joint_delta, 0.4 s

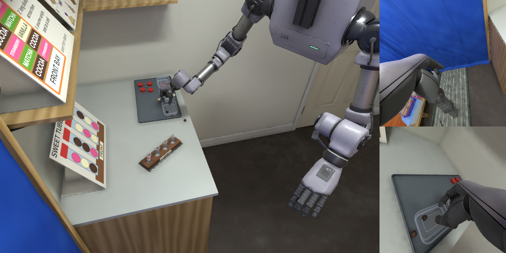R joints -19 30 88 -9 -69 99, 287 -567 76, 1 0 -100, 8 -100 0, 12, tips 15 28 125, 22 65 126, 5 44 74, -11 40 66, -27 38 59. L joints 4 14 127 12 -93 8, 457 313 314, 0 0 -100, -100 0 0, 96, tips 15 12 123, 26 -105 124, 5 -106 125, -16 -106 122, -40 -102 103. Torso joints 779. Base. Camera 1023 394 1040, -50 -52 -70, -72 69 0

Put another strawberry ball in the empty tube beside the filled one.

R372606489585576621501t500499500i499500500m500500500r500500499l500500500 L500498500498500499500 B500500500
